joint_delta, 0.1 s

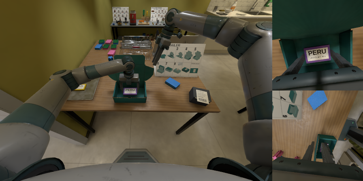R joints 101 27 -97 71 -65 85 -47, 705 -132 1028, -10 26 -96, -99 -1 10, 30. L joints 72 21 -80 96 73 -95 74, 598 47 833, 1 0 -100, 1 -100 0, 108. Torso joints 679. Base. Head 0 50. Camera 134 -1 1400, 64 0 -77, 0 -100 0

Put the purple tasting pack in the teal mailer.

L483500492492481517493495 B500500500
